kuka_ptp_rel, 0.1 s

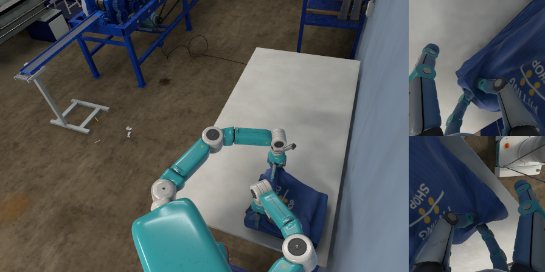R joints 103 7 -86 75 -81 74 137, 399 118 177, 6 6 -100, -65 76 1, 2, tips 0 -9 121, 75 0 122, 0 7 119, -75 0 122. L joints 87 47 -84 61 -81 81 -19, 599 288 180, 3 0 -100, 65 -76 2, 2, tips 0 5 121, 76 0 122, 0 -10 120, -85 0 118. Torso joints 468. Base. Camera 3 -422 1425, 23 64 -74, 89 -44 -11

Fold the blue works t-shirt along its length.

R: PTP_REL {A1 0.84, A2 0.81, A3 0.66, A4 0.51, A5 0.53, A6 0.63, A7 -0.04}
R: GRIP(0.0)
L: PTP_REL {A1 0.85, A2 0.42, A3 0.29, A4 0.43, A5 0.00, A6 0.38, A7 0.27}
L: GRIP(0.0)
